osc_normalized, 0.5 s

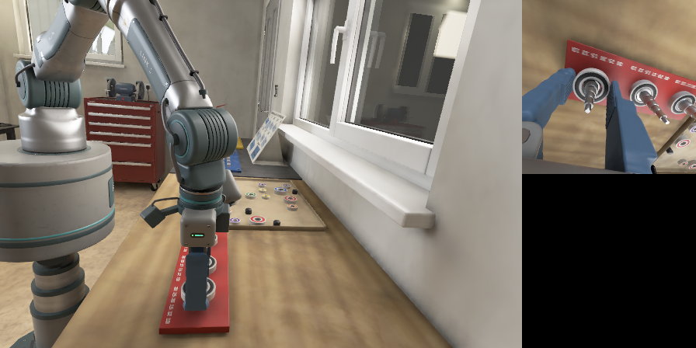R 262 -592 847, 4 9 -99, 39 92 10, 53. Base. Camera 116 -991 1156, 51 81 -27, 86 -51 9

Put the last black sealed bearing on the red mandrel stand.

[-0.001, 0.000, -0.114, 0.000, 0.000, 0.000, 0.05, 0.000, 0.000, 0.000]
